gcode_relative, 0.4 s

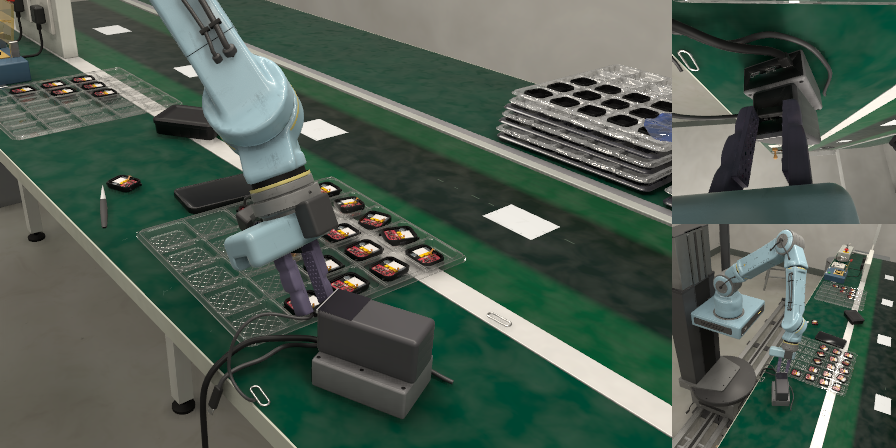R 501 -314 74, 7 -47 -88, 98 21 -3, 22. Camera 120 -815 484, 55 69 -47, 79 -62 2

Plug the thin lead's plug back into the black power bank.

G91 G1 X-1.9 Y-2.4 Z1.4 A3.0 B0.8 C7.7 S12.2
